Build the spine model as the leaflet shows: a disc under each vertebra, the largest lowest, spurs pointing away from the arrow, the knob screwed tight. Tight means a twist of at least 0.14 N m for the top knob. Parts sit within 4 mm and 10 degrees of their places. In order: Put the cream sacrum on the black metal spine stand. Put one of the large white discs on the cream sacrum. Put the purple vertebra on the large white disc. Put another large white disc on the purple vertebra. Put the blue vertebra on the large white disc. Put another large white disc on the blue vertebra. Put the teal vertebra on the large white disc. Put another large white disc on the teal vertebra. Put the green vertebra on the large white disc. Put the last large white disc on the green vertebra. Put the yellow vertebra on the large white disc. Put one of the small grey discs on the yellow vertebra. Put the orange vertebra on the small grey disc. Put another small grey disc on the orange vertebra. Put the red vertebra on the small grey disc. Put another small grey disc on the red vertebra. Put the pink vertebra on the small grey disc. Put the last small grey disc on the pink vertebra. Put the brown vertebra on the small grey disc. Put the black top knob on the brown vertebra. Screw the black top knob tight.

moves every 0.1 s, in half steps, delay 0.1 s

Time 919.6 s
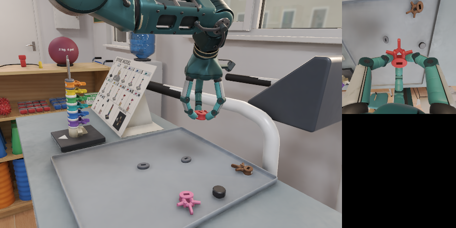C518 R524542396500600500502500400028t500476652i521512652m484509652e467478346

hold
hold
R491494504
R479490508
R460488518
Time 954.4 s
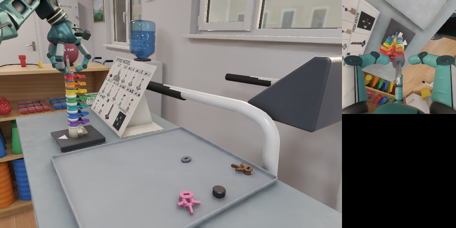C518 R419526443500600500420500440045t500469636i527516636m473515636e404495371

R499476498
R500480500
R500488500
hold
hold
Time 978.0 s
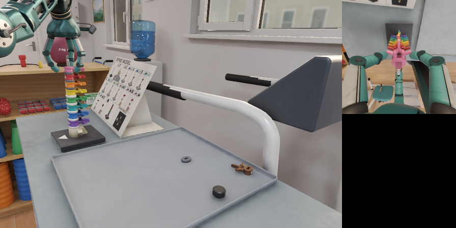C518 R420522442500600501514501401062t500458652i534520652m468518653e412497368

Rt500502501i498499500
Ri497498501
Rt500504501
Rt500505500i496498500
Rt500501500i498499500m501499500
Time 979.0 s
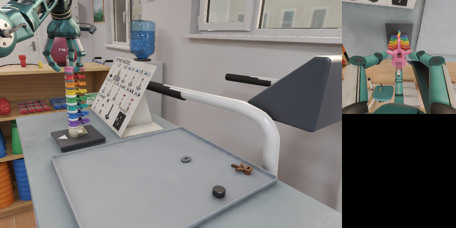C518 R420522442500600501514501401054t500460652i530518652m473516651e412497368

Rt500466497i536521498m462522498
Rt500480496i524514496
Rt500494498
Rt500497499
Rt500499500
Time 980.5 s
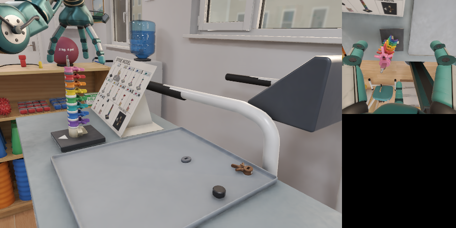C518 R434513437500600501511501401148t500416653i573542653m427542652e420495368

hold
hold
hold
hold
R541502484500508500500t500505500i496498500m505497500
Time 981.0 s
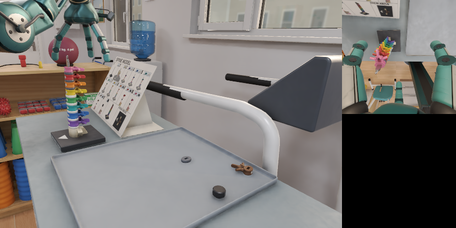C518 R437512435500600500510500401148t500416653i573542653m427542652e422495368

R583506471500516500500t500511500i491495500m509495500
R601514466500520500500t500511500i490494500m510494500
R599522469500522500500t500509500i491495500m510494500
R596526472500526500500t500506500i491495500m510494500
R595526475500526500500t500505500i491495500m510494500
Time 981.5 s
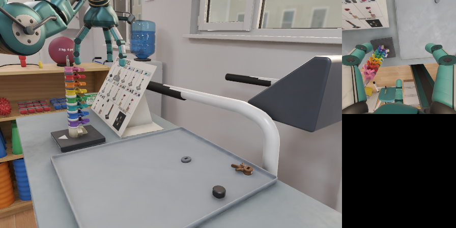C518 R456515429500600500497500400127t500428653i562536653m438536653e430496364

R595524475499526498500t500505500i491495500m510494500
R595524475501526497500t500506500i491495500m510494500
R597526474502526499500t500507500i491495500m510494500
R597526474500524500500t500508500i490494500m510494500
R597524474499524498500t500509499i490494499m510494497
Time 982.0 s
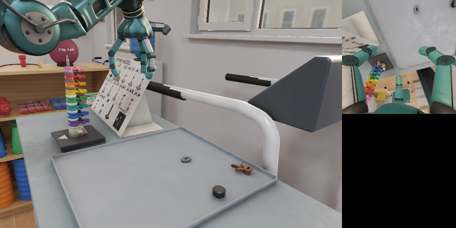C518 R481522422500600500473500404100t500437653i549529653m453527653e440494359

R597524474501526497500t500509500i490494497m510494493
R595524475501526497500t500509500i490494492m510494489
R593522475499526498500t500508500i490494488m511494487
R586518478500522500500t500511495i489494487m510494490
R574516480502520499500t500512491i490494491m508496495
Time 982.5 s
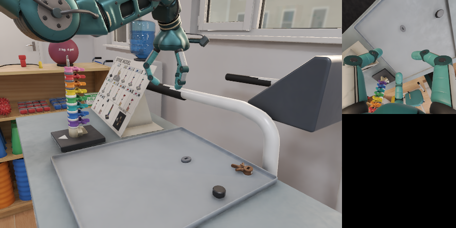C518 R506528415500600500452500413065t500450653i533519645m469518642e451488357

R554512486501514497500t500512488i497498495m502499498
R533508492501508497500t500512488i498499498m502499499
R514504497t500510492i498499500
R502500499499502498500t500507497i499500500
Rt500499504i493496497m507496497
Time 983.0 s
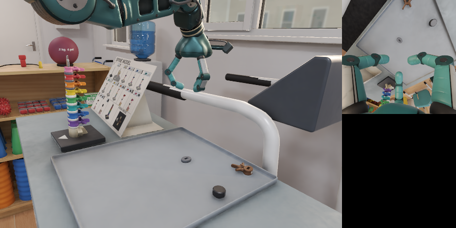C518 R519531412500600500442500418041t500469638i525514636m476514636e458481356

R498500501500500500500t500494503i498499500m501500500
Rt500500498
Rt500506496m498501501
Rt500506497m498501501
R500502500
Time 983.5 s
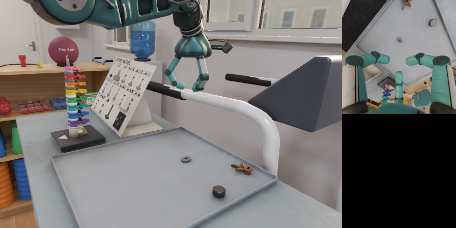C518 R519531412500600500442500419037t500471637i522513636m478513636e458481356

R500510500e500510500
R500522500e500524500
R500534500e500536500
R500542500e500542500
R500552500e499544498
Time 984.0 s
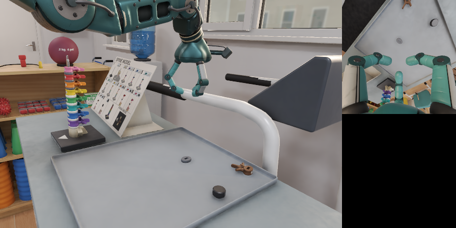C518 R519536412500600500442500419036t500474637i522513636m477513636e458486356

R500552500e499544498
R500548500e500544500
R500542500e500544500
R500542500e500544500
R500542500e500544500
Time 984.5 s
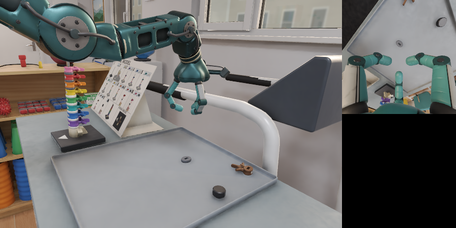C518 R519549412500600500442500419036t500474637i522513636m477513636e458497356

R500544500e500544500
R500544500e500544500
R500544500e500544500
R500542500e500544500
R500544500e500544500
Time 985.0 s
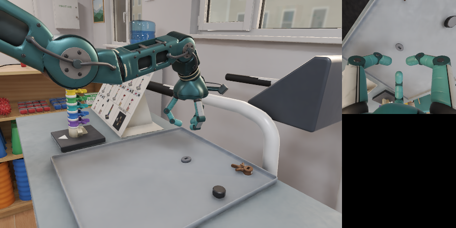C518 R519560412500600500442500419036t500474637i522513636m477513636e458509356

R500542500e500544500
R500542500e500544500
R500542500e500544500
R500544500e500544500
R500538500e500544500
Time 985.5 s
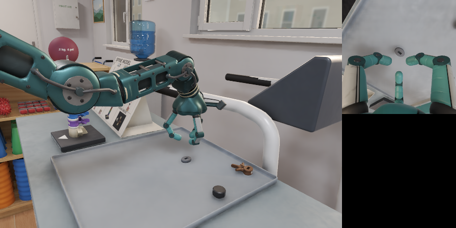C518 R519572412500600500442500419036t500474637i522513636m477513636e458521356

R500530500e500542500
R500516500e500526500
R500506500
hold
hold
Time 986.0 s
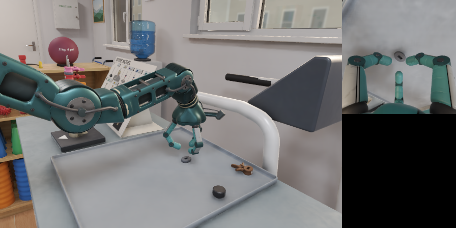C518 R519578412500600500442500419036t500474637i522513636m477513636e458529356

hold
hold
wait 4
R500504500
R500508500
R502514499
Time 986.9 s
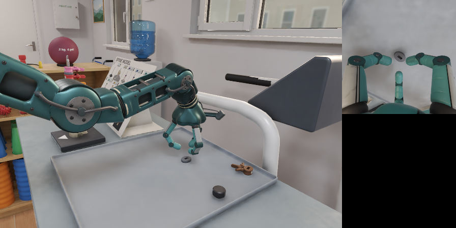C518 R519579412500600500442500419036t500474637i522513636m477513636e458529356

R502520499500502500500
R500524500
R498524501
R500524500
R500522500
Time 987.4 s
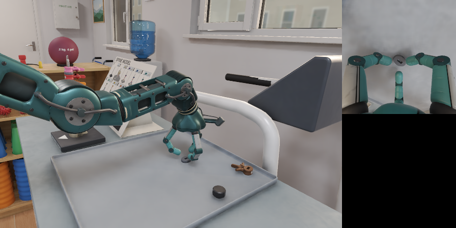C518 R519584412500600500441500419036t500474637i522513636m477513636e458529356

R500516500
R500510500
hold
hold
hold
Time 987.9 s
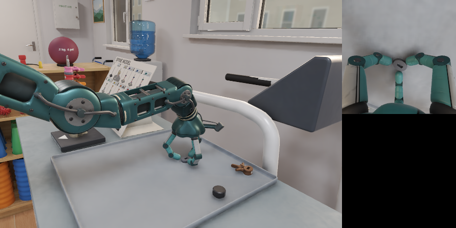C518 R519587412500600500441500419036t500474637i522513636m477513636e457529356

R500502500
hold
R500502500
R500502500
R500504500
R500504500
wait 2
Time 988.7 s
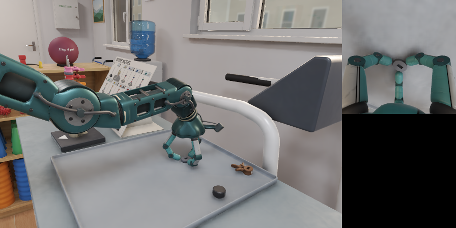C518 R519588412500600500441500419036t500474636i523513636m477513636e457529356

Ri501501500
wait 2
Rt500505500i496498500m504498500
hold
Rm504498500
Rt500503500i496498500m504498500
Rt500499500i499499500m501499500
Rt500500499i497499499m502499499
Ri498499498
hold
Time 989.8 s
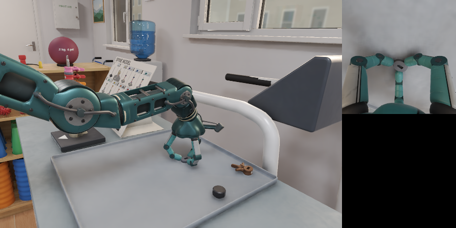C518 R519588412500600500441500419028t500478636i519511636m481511636e458529356

hold
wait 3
R500500500
R500492500e500492500
R500480500e500478500
R500466500e500464500
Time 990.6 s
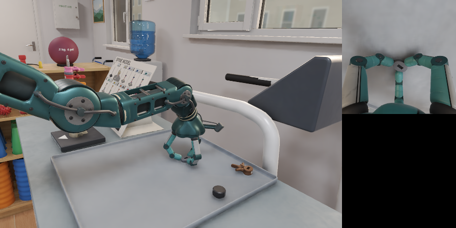C518 R519587412500600500441500419028t500478636i519511636m481511636e457529356

R500456500e500458500
R500448500e500458500
R500448500e500460500
R500456500m502498499e500460500
R500460500m502498499e500460500
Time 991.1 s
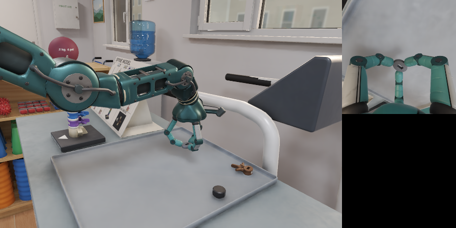C518 R519575412500600500441500419028t500478636i519511636m481511636e457519356

R500460500m502498499e500460500
R500458500i499498500m501498499e500460500
R500460500i499498500m501498499e500460500
R500462500i499498500m501498499e500460500
R500460500i499498499m501498499e500460500
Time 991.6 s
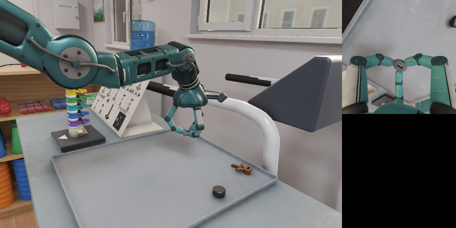C518 R519564412500600500441500419028t500478636i519511636m481511636e457508356

R500460500i499498499m501498499e500460500
R500464500i499498499m501498499e500460500
R500462500i499498499m501498499e500460500
R500460500i499498499m501498499e500460500
R499460498i499498499m501498499e500460500
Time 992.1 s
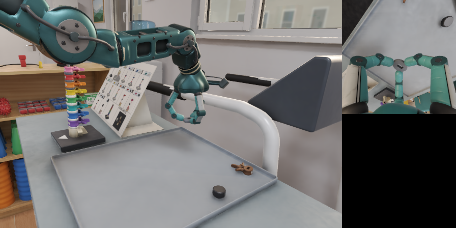C518 R519554412500600500441500419028t500478636i519511636m481511636e457497356

R499458498i499498499m501498499e500458500
R500456500i499498499m501498499e500458500
R500460500i499498499m501498499e500458500
R500466500i499498499m501498499e500458500
R500476500i499498499m501498499e500462500
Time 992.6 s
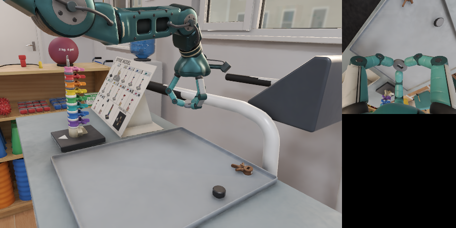C518 R519543412500600500441500419028t500478636i519511636m481511636e457486356

R500488500i499498499m501498499e500478500
Ri499498499m501498499
Ri499498499m501498499
Ri499498499m501498499
Ri499498499m501498499
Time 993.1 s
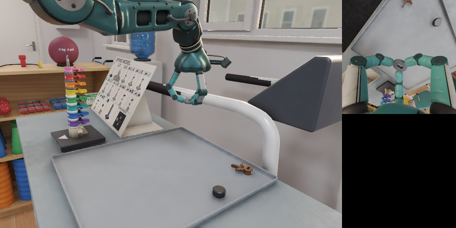C518 R519541412500600500441500419028t500478636i519511636m481511636e457481356

Ri499498499m501498499
R494496502500498500500i499498499m501498499
R486492503500494500500i499498499m501498499
R469490510500488500500i499498499m501498499
R450492515500482500500i499498499m501498499
R431492522500474500500i499498499m501498499
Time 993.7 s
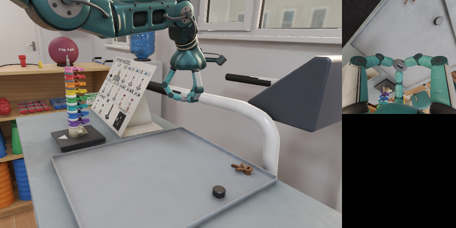C518 R515539413500600500446500416028t500478636i519511636m481511636e456484355

R419490524500468500500i499498499m501498499
R414488526500464500500i499498499m501498499
R414486526499464503500i499498499m501498499
R416482528499464503500i499498499m501498499
R416480528501464502500i499498499m501498499
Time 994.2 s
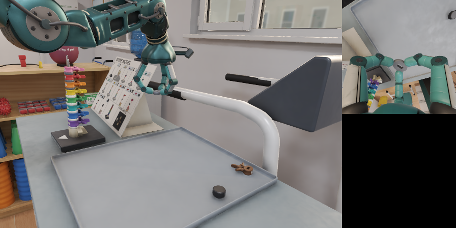C518 R493536420501600500474500403028t500478636i519511636m481511636e445493356

R416478526500464500500i499498499m501498499
R417476523498464501500i499498499m501498499
R419472524499464503500i499498499m501498499
R420472526501464502500i499498499m501498499
R424472525501466502500i499498499m501498499
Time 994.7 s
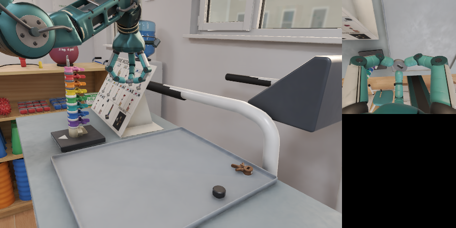C518 R471530427501600500507500400028t500478636i519511636m481511636e437496358

R426472524500464500500i499498499m501498499
R426468524500464500500i499498499m501498498
R425466522499464503500i499498499m501498498
R427460521499464503500i499498499m501498499
R431452522500464500500i499498499m501498499
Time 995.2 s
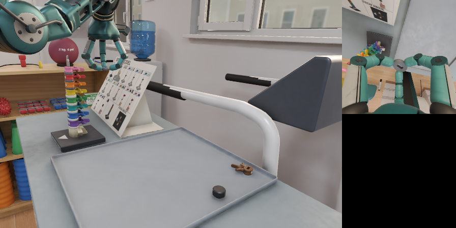C518 R451522433500600500539500408028t500478636i519511636m481511635e431495364

R433450521500464500500i499498499m501498499
R433450521499464503500i499498499m501498499
R431460522499464503500i499498499m501498499
R431476522500466500500i499498499m501498499
R429494521500470500500i499498499m501498499
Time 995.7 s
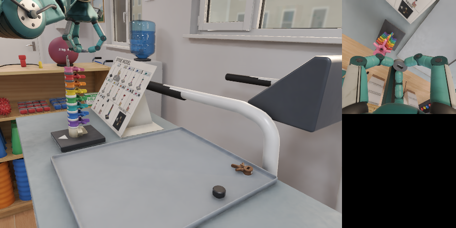C518 R433510439500600500567500426028t500478636i519511636m481511635e426488373

R431506520501476502500i499498499m501498500
R446514514501486502500i499498499m501498500
R467516508500494500500i499498499m501498499
R484512504i499498499m501498499
Ri499498499m501498499
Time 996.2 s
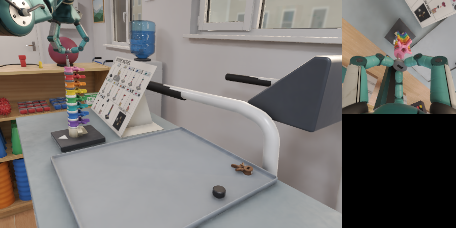C518 R419512443500600500578500437028t500478636i519511636m481511636e419487376

Ri499498499m501498499
Ri499498499m501498499
Ri499498499m501498499
Ri499498499m501498499
Ri499498499m501498499
Ri499498499m501498499
Ri499498499m501498499
Ri499498499m501498499
Ri499498499m501498499
R501500502500502500500i499498499m501498499
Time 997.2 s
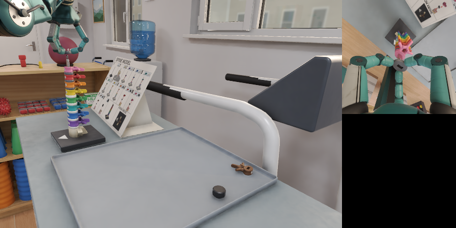C518 R419512443500600501577500437027t500478636i519511636m481511636e419487376

R501500502500508500500i499498499m501498499
R501502502500510500500i499498499m501498499
Ri499498499m501498499
R500502500i499498499m501498499
R500504500i499498499m501498499
